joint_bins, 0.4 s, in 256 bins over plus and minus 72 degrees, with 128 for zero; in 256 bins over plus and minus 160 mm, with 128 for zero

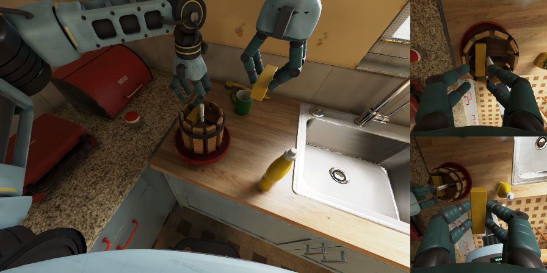R joints 122 27 -88 89 -62 104 -2, 436 -79 1295, 1 2 -100, -38 -93 -3, 19, tips 19 -18 130, 19 18 130, -19 18 130, -19 -18 130. L joints 110 26 -101 84 -73 90 -55, 513 96 1159, 1 1 -100, -35 -94 -1, 29, tips 19 23 131, 19 -23 130, -19 -23 131, -19 23 131. Torso joints 797. Base. Head 7 53. Camera 129 8 1488, 59 7 -81, 12 -99 0

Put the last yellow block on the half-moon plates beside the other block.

116 107 120 111 118 111 127 11 128 128 128 128 128 128 128 128 128 128 128 128 143 165 131 171 136 137 136 70 128 128 128 128 128 128 128 128 128 128 128 128 128 128 128 128 128 128
